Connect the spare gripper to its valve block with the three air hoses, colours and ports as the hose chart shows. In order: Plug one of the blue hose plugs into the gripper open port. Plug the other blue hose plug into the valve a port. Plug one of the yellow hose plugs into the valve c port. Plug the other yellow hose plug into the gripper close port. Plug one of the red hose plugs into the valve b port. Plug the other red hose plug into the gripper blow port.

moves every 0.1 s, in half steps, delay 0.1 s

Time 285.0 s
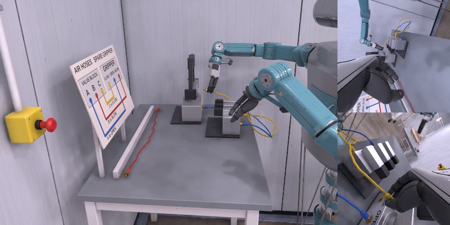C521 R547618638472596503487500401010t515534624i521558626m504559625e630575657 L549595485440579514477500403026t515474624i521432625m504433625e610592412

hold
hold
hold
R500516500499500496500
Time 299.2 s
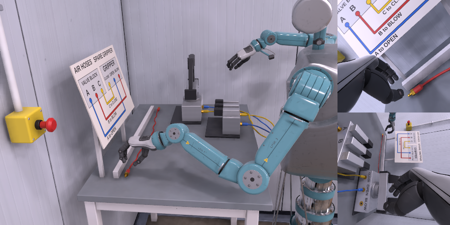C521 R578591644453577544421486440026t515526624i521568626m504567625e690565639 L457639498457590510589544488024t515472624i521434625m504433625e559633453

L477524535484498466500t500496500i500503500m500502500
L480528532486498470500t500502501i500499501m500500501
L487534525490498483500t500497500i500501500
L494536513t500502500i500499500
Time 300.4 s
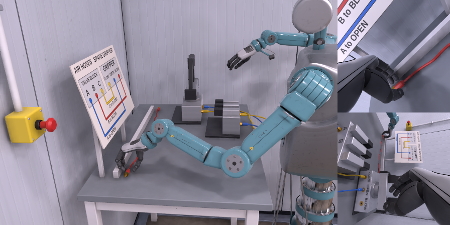C521 R579591644453577544421486440026t515526624i521568626m504567625e690565639 L454651506481598499597519486023t515472624i521434625m504433625e548626466

L510524497494500465500m500502500
L512528498496500467500t500498500i500502500
L510532497497500475500t500497501i500504501m500505500
L502518498500500488500i500502500m500499500
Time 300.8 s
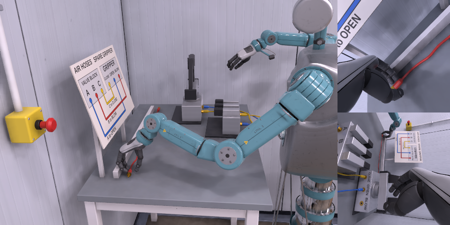C521 R579591644453577544421486440026t515526624i521568626m504567625e690565639 L457653505500600495599499486021t515471624i521435625m504436625e543620469

Lt500499500m500499501
Lt500493498i500505498m500502500
Lt501488496i500508498m500505499
Lt501485495i500510497m500506498
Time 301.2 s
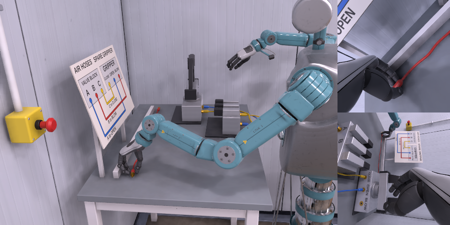C521 R578591644453577544421486440026t515526624i521568626m504567625e690565639 L457654505502600495599497486014t515467624i521438625m504438625e542620470

Li500509497
hold
Li499509497
hold
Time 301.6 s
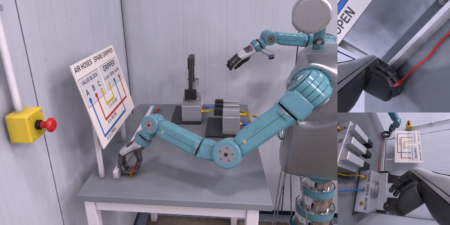C521 R578591644453577544421486440026t515526624i521568626m504567625e690565639 L457654505503600495599497486010t515465623i521440625m504440624e542620470

hold
hold
L500494500
L504486501
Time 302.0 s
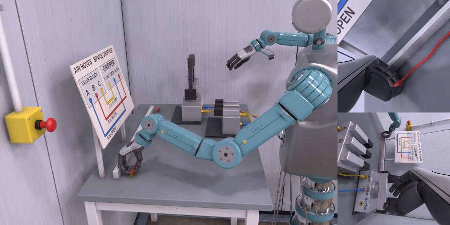C521 R578591644453577544421486440026t515526624i521568626m504567625e690565639 L457654505503600495599496486010t515465623i521440625m504440624e542619470

L510468499500504502500
L520452499499508506500
L531430498499516510500
L543414497496524514500
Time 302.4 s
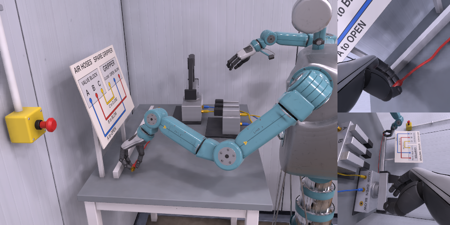C521 R578591644453577544421486440026t515526624i521568626m504567625e690565639 L460646505499600495598500482010t515465623i521440625m504440624e543620468

L553404499496532518500
L561400498495538520500
L565398498495542522500
L565398498495542524500
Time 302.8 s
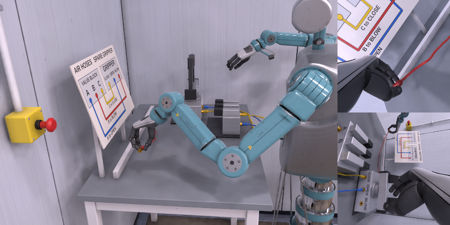C521 R578591644453577544421486440026t515526624i521568626m504567625e690565639 L470626505485599494591512460010t515465623i521440625m504440624e545622460

L565396498497542524500
L565396496497542522500
L563396496495542522500
L563398496495542524500
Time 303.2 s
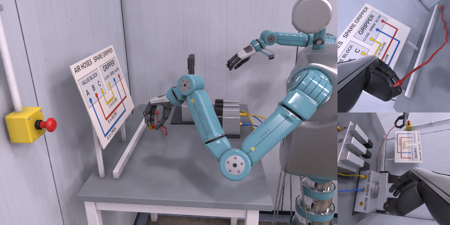C521 R578591644453577544421486440026t515526624i521568626m504567625e690565639 L483605505466594499572525435010t515465623i521440625m504440624e544620453

L563396498495542524500
L563396496495542524500e469448472
L563396496497542524500t503489497i500510497e468428448
L563398496497542522500e471422446
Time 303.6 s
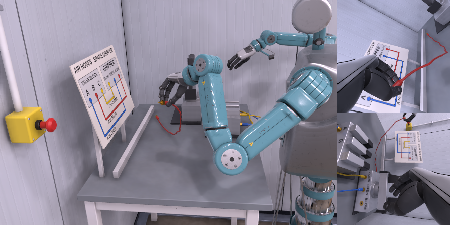C521 R578591644453577544421486440026t515526624i521568626m504567625e690565639 L496583504451587507544532416010t515465623i521440625m504440624e539612448

L563398496497542522500e473418456
L559400496497540522500t502487496e478422469
L551412496497536520500e482434484
L543426495498530516500e482450502
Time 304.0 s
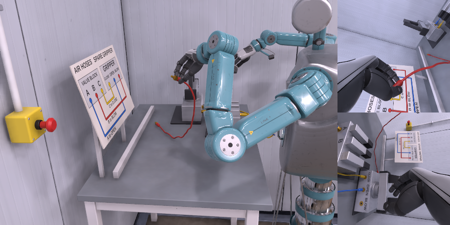C521 R578591644453577544421486440026t515526624i521568626m504567625e689565639 L508563504441578520514534407010t516465624i521440625m504441624e533596438

L531448498499522510500e488462500
L518468500499512506500e495474491
hold
L502496498500502500500
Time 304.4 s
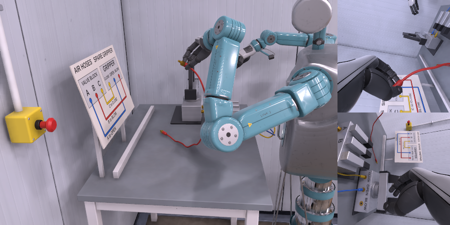C521 R578591644453577544421486440026t515526624i521568626m504567625e690565639 L513553504439574527499533406010t515465624i521440625m504441624e531587437

hold
hold
hold
B497498500
B489493499
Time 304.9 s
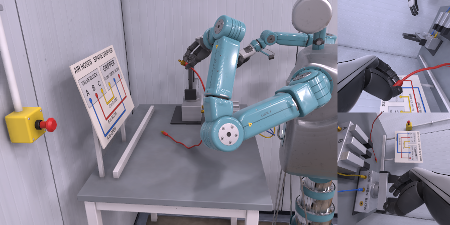C521 R578591644453577544421486440026t515526624i521568626m504567625e690565639 L514553504439574527498533406010t515465624i521440625m504441624e531587437

B478486498
L508496501 B467478497
B458472496
B452469496
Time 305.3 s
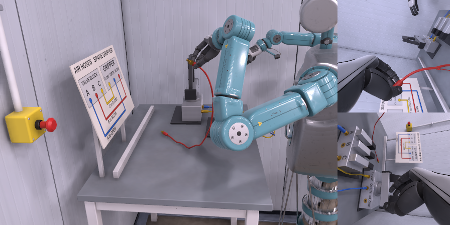C521 R589591645453577544421486440026t515526624i521568626m504567625e700565640 L523553505439575528498533406010t515465624i521440625m504441624e541587439

B449467496
B449467496
B451468495
B456472496
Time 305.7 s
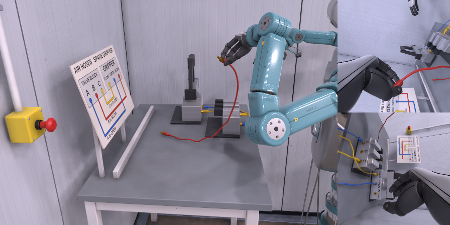C521 R617591648454577545420486441026t515526624i521568626m504567625e728565642 L550553509440574529497533406010t515465624i521440625m504441624e566587442

B464477497
B474483498
B485490498
hold
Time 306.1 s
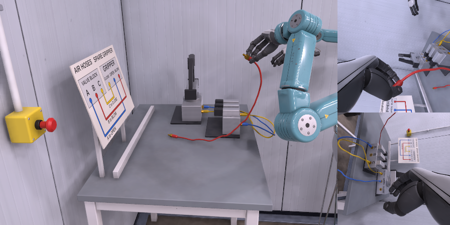C521 R638591650454576545420486442026t515526624i521568626m504567625e749565643 L570553512440574529496533406010t515465624i521440625m504441624e584587445

hold
hold
hold
hold
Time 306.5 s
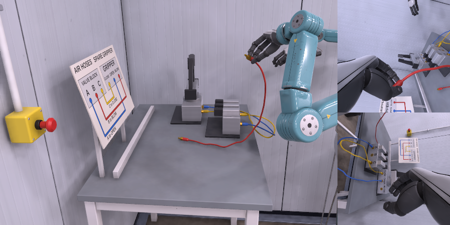C521 R639591650454577545419486442026t515526624i521568626m504567625e750565643 L570553512440575529496533406010t515465624i521440625m504441624e585587445

Li499511496m500502500
hold
hold
hold
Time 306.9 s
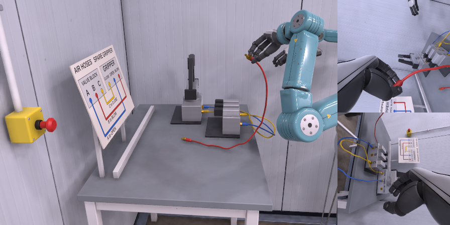C521 R639591650454577545419486442026t515526624i521568626m504567625e750565643 L570553513440574529496533406010t515465624i521440625m504440625e585587445

L503502510502500498500
L503506525502500496500
L504514549507500493500
L505518571509500489500
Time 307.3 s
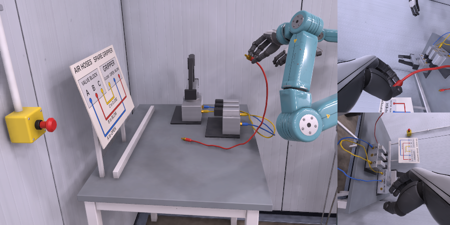C521 R639591650454577545419486442026t515526624i521568626m504567625e750565643 L571554515441575530496534406010t515465624i521440625m504440625e585587447

L510526596514500486500
L512530612516500484500
L513536619514502484500e497534586
L515540617512502485500
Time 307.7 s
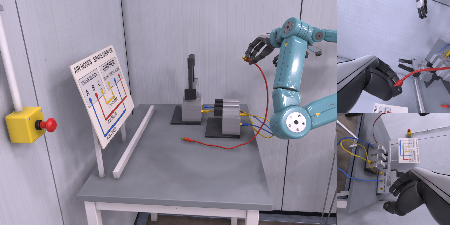C521 R639591650454577545419486442026t515526624i521568626m504567625e750565643 L573559533448577536500543409010t515465624i521440625m504440625e583591458

L518548609506504489500
L521558600497504492500
L525568588490506497500
L526576580484508502500
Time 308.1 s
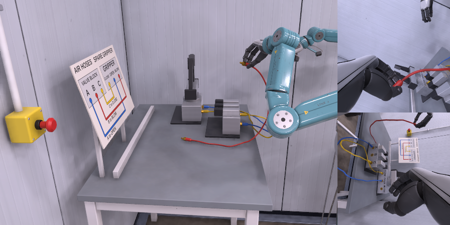C521 R639591650454577545419486442026t515526624i521568626m504567625e750565643 L576568556456581540502545411010t515465624i521440625m504440625e584597474

L527580574479508503500
L529580574477508503500
L531582575477510503500
L531580575477510503500
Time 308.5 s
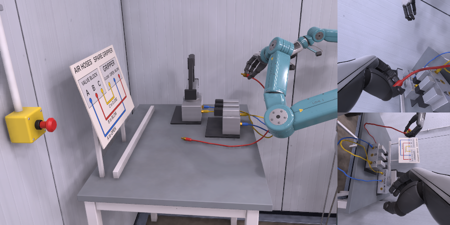C521 R639591650454577545419486442026t515526624i521568626m504567625e750565643 L582585572457585531497532405010t515465624i521440625m504440625e587601485

L529580572479508503500
L529580572479508503500
L531582573479508503500
L529578570479508503500
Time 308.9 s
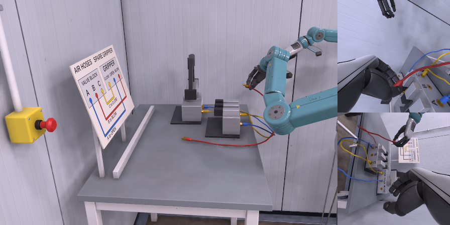C521 R639591650454577545419486442026t515526624i521568626m504567625e750565643 L588602587457588520490517402010t515465624i521440625m504440625e591603497

L524568562481508504500
L520556551484508502500
L514538536490504501500
L509524521494502501500
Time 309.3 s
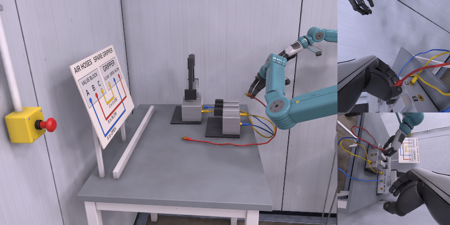C521 R639591651454577545419486442026t515526624i521568626m504567625e750565643 L593616600455589509484502401010t515465624i521440625m504440625e597602508

L505510509
hold
L500500500
hold
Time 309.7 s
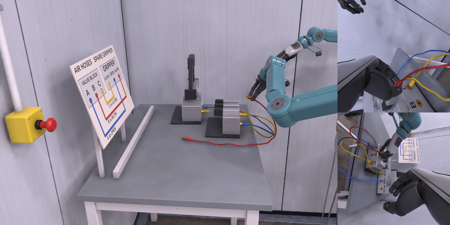C521 R639591650454577545419486442026t515526624i521568626m504567625e750565643 L595620603455589507483500401010t515465624i521440625m504440625e598602511

hold
L498510498499502492500
L495524493498502484500
L492546487496504471500
L490562483493504461500
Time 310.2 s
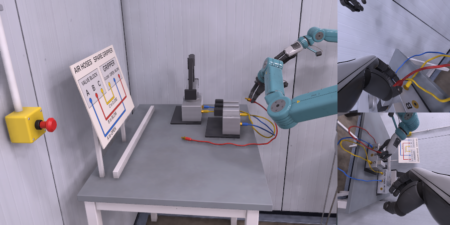C521 R639591651454577545419486442026t515526624i521568626m504567625e750565643 L594623602462592507482500402010t515465624i521440625m504440625e598603510

L486574480491506457500
L484574482491506457500
L479562487494504465500
L475546493495502477500
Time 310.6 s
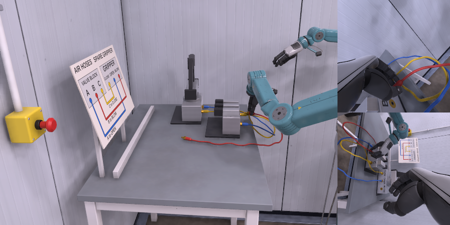C521 R639591650454577545419486442026t515526624i521568626m504567625e750565643 L592638598491600502478500402010t515465624i521440625m504440625e599608506

L474528499
L477512503
L484502502500500500500
L490500501
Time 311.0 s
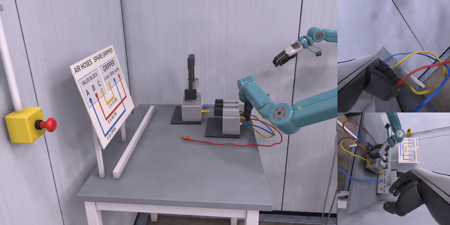C521 R639591651454577545419486442026t515526624i521568626m504567625e750565643 L588643597498600500478500403010t515465624i521440625m504440625e600608507

hold
hold
hold
hold
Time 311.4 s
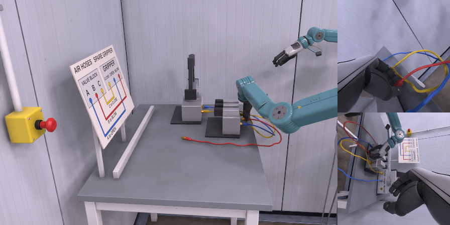C521 R639591650454577545419486442026t515526624i521568626m504567625e750565643 L587643597498600500478500403010t515465624i521440625m504440625e600607507

hold
L498500500500502500500t503486496i500511496m500503499
L494500497500504500500t504485495i500512496m500504499
L492500497i499513496
L490500499i499513495
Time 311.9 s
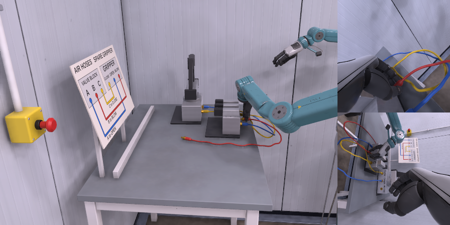C521 R639591651454577545419486442026t515526624i521568626m504567625e750565643 L587643597498600500476500403010t516465624i521440625m504440625e599607508

L490500499500500502500
L490500499
hold
hold
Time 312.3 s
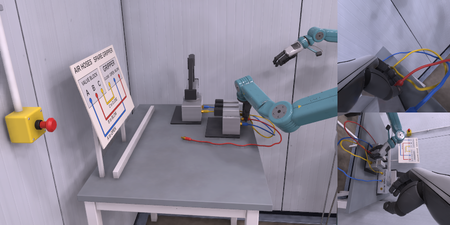C521 R639591651454577545419486442026t515526624i521568626m504567625e750565643 L586643597498600500475500403010t516465624i521441625m504440625e599607508

Lt501484494m501505498
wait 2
L496502499
L498504502
L496504501
L492502501
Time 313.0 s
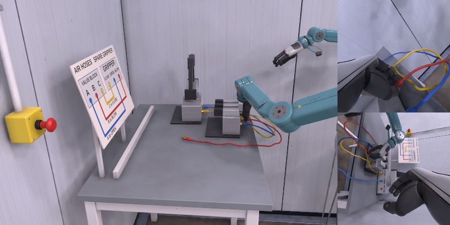C521 R639591650454577545419486442026t515526624i521568626m504567625e750565643 L586643597498600500475500403009t516465624i521441625m505441625e599607508

hold
hold
L492502499
hold
hold
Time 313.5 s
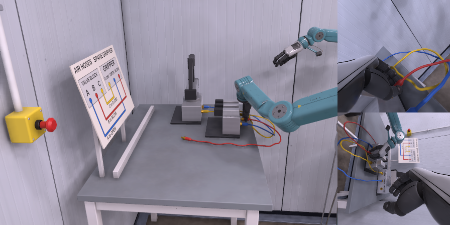C521 R639591650454577545419486442026t515526624i521568626m504567625e750565643 L586643598498600500475500403009t517465624i521440625m505441625e599607508

hold
L494504499
hold
L492504501
hold
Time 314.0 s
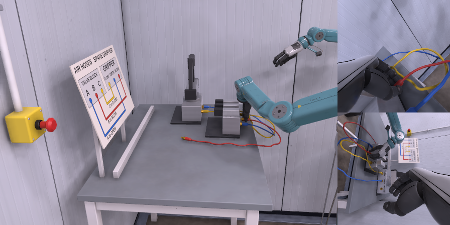C521 R639591650454577545419486442026t515526624i521568626m504567625e750565643 L586644598498600500475500403009t517465624i521440625m505441625e599607508

hold
Lt500485495
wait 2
L496502499500498500500
L498500498
L502498498500496500500
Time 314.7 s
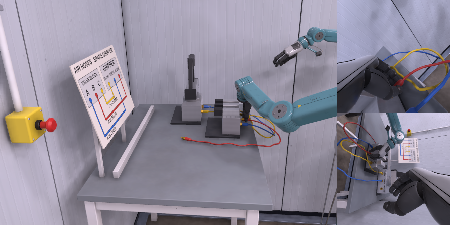C521 R639591650454577545419486442026t515526624i521568626m504567625e750565643 L586644598498600500476500403009t517465624i521441625m505441625e600607508

L504498497
hold
hold
hold
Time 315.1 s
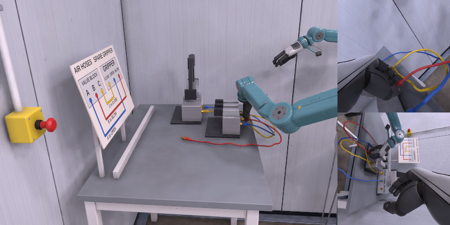C521 R639591650454577545419486442026t515526624i521568626m504567625e750565643 L586643597498600500477500403009t516465624i521441625m505441625e599608507

hold
L500500502t502481493i499514495m500505498
L498500504
L496500501500498500500i499515494
L494502501
